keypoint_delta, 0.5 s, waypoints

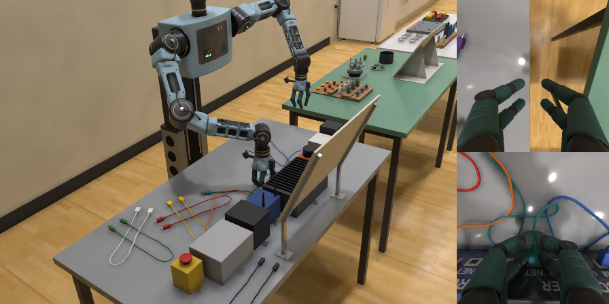R 82 1005 1504, 1 100 -4, 60 3 80, 0, tips 19 -4 131, 19 5 131, -19 15 130, -19 -12 130. L 306 930 2097, 0 100 0, 60 0 80, 24, tips 19 20 131, 19 -20 131, -19 -21 131, -19 21 131. Base. Camera 1051, -3 49 87, 100 6 0

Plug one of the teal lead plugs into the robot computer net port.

R496500502502499500502499500t500530479i500459463m500458469r500541468 L502501499502499503496499496t500501500i500500500m500499500r500500500 B500500500
